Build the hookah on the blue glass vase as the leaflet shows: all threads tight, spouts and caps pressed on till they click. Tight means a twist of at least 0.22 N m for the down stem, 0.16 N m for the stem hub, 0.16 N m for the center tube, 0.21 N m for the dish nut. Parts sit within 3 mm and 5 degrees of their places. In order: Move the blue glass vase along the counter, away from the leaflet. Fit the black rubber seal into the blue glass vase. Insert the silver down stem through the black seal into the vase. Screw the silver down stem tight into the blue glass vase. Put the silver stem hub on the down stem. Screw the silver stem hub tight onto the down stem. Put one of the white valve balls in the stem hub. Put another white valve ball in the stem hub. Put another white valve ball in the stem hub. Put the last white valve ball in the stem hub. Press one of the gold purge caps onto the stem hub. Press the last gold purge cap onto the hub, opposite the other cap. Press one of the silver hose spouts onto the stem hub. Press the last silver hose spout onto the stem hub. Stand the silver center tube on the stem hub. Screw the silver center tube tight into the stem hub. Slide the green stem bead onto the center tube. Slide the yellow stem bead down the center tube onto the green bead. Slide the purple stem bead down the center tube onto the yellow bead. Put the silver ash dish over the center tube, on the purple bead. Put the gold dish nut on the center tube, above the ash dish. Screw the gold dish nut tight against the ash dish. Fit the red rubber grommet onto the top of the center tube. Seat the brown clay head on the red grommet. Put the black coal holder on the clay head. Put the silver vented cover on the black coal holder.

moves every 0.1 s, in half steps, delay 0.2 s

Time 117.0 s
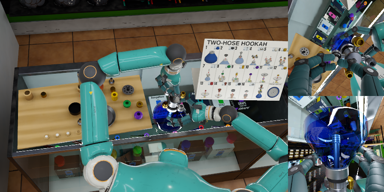C559 R549780404413541528469501405091t500448646i512563647m488549647e657764340 L539756413500600500566500425003t500511630i512489631m488493629e467711397

Lt500499500i500501500
Lt500502500i500498500m500498500
Lt500503500i500497500m500497500
Lt500505500i500496500m500496500
Lt500503500m500495501
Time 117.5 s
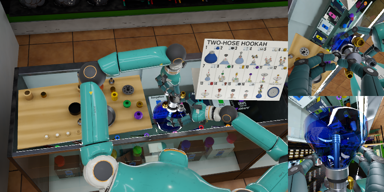C559 R549780404413541528469501405091t500448646i512563647m488549647e657764340 L539756414500600500566500425004t500512630i512489631m488492629e467711397

hold
hold
L491494498i500500499m500498500
L472482493500502500500
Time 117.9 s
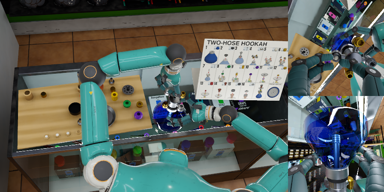C559 R549780404413541528469501405091t500448646i512563647m488549647e657764340 L539756414500600500566500425012t500515630i512485631m488488630e467711397

L446480484m500499500
L418496476500504500500e418492476
L402514471
L398526470499504502500
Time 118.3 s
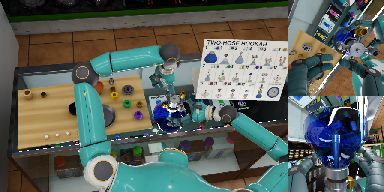C559 R549780404413541528469501405091t500448646i512563647m488549647e657764340 L530753411501600501565500424012t500516630i512486631m488486630e461710395

L399532471499506502500
L399536471499506502500
L401536470498506499500
L401536470498506499500
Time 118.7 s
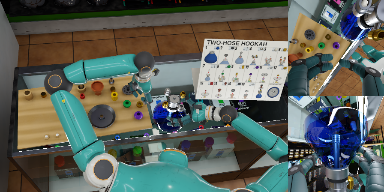C559 R549780404413541528469501405091t500448646i512563647m488549647e657764340 L508759404500600501562501422012t500516630i512486631m488486630e440712388

L399536471499504502500
L401536472499504502500
L402536471499506502500
L401536470499506502500
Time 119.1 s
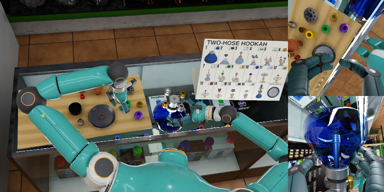C559 R549780404413541528469501405091t500448646i512563647m488549647e657764340 L486767397501600501559500419012t500516630i512486631m488486630e419716372

L399536471499504502500
L399538471500504500500
L401538470500506500500
L401538470499506502500e483494392
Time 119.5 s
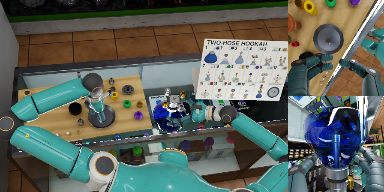C559 R549780404413541528469501405091t500448646i512563647m488549647e657764340 L465775390500600500556500417012t500516630i512486631m488486630e406716349

L404544472e491498404
L408552473500504500500
L423556477
L446552484502502501500
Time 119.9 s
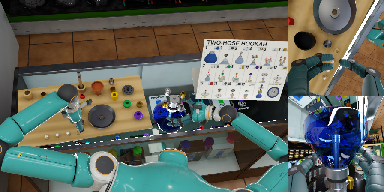C559 R549780404413541529469501405091t500448646i512563647m488549647e657764340 L444784384501600500553500415012t500516630i512486631m488486630e402714326

L470538493
L488518498
hold
hold
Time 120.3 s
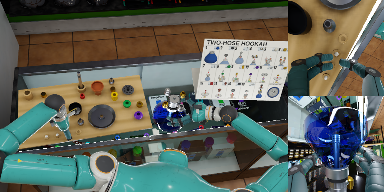C559 R549780404413541529469501405091t500448646i512563647m488549647e657764340 L433794380501600500552500414012t500516630i512486631m488486630e402713316

L504514501499500502500
L504526501
L504528501
L502520501
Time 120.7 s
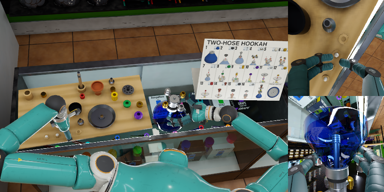C559 R549780404414541529469501405091t500448646i512563647m488549647e657764340 L434796380500600500552500415012t500516630i512486631m488486630e402713317

L500512500
hold
hold
Lt500496500i500504500m500503500
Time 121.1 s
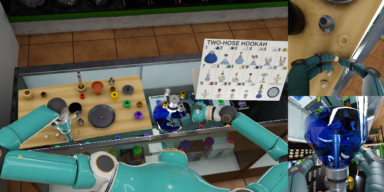C559 R549780404414541529469501405091t500448646i512563647m488549647e657764340 L434799380500600500552500414012t500515629i512486630m488486630e402713319

Lt500495500i500505500m500504500
hold
Lt500496500i500505500m500504500
Lt500501500i500500501m500504500
Lm500504501
